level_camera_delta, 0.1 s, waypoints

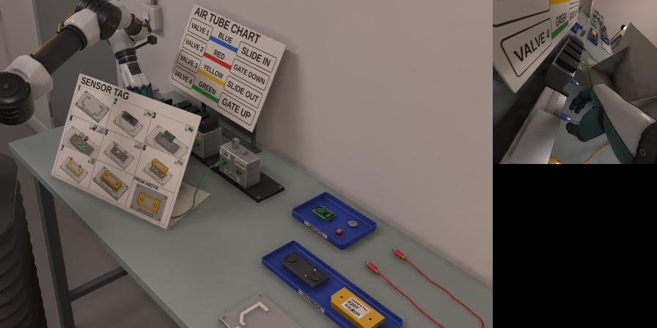R -295 911 1739, 2 100 1, 55 0 -84, 24, tips 13 27 124, 23 66 125, 7 66 125, -10 42 58, -22 41 52. Base. Camera 1858, 2 54 84, 100 -4 0

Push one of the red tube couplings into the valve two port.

R493436489517501490504t501499500i500502500m500502500r500500507l500499506 B500500500
